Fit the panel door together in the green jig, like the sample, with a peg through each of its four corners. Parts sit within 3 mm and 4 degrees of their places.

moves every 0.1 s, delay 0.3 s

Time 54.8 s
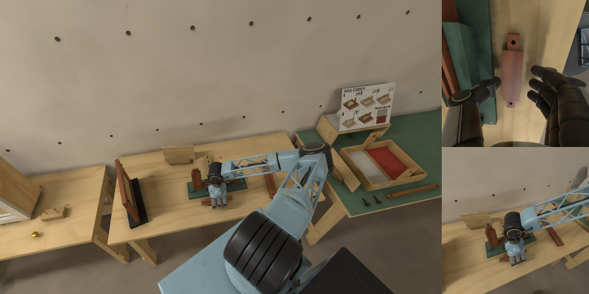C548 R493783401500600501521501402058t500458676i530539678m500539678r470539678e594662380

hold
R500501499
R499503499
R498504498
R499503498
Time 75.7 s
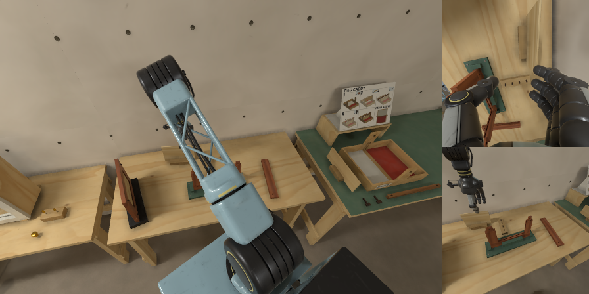C548 R442729467500600506503494600068t500453676i530544678m500544678r470544678e459576381

R467517523498496500500
R467517522498496500500
R470516519499496500500
R476513515
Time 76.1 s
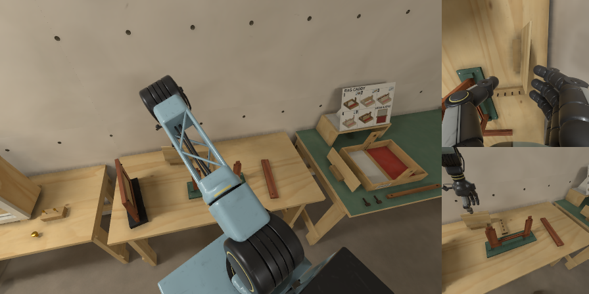C548 R428736476500600503497497600068t500453676i530544678m500544678r470544678e454594386

R484509510500498501500
hold
hold
hold
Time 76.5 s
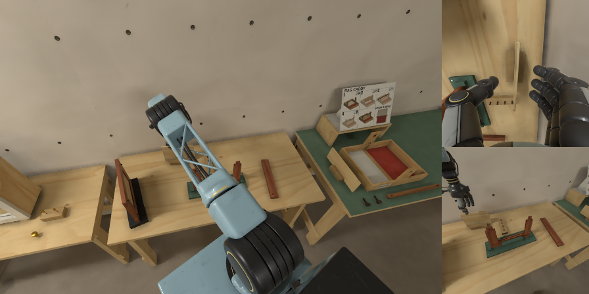C548 R417742483501600500492500600068t500453676i530544678m500544678r470544678e453614389

hold
hold
R499506500t500502500i500498500m500498500r500498500
R499512500t500505500i500495500m500495500r500494500
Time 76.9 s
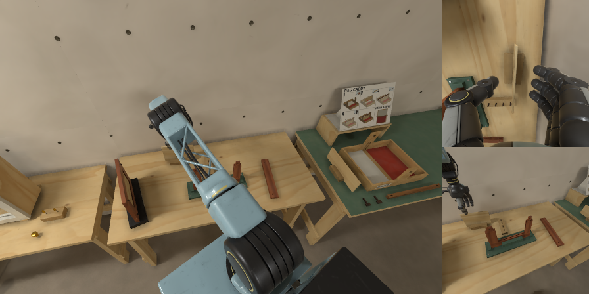C548 R416743484500600500492500600068t500453676i530544678m500544678r470544678e453617390

R498521499t500509500i500491500m500491500r500491500
R498526499500501500500t500511500i500489500m500489500r500489500
R498529499t500512500i500488500m500488500r500488500
R499529500t500511500i500495500m500494500r500494500
